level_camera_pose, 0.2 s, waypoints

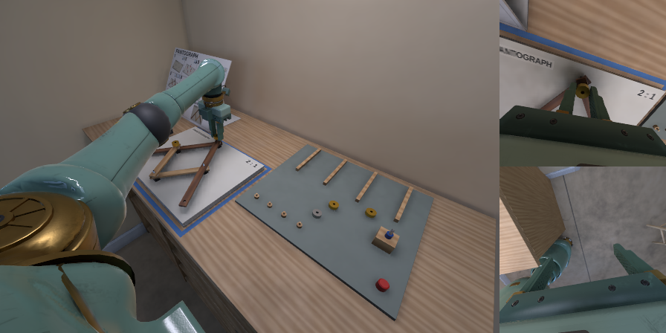R 536 211 -201, 0 100 0, 73 0 -69, 110. L -119 389 655, 0 100 0, 78 0 -62, 25. Base. Camera 1308, 0 63 77, 100 0 0
R634553200500600500573500431110 L470597414500600500578500438025 B500500500

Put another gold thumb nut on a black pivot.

R634553199 L470598414500600500578500438015
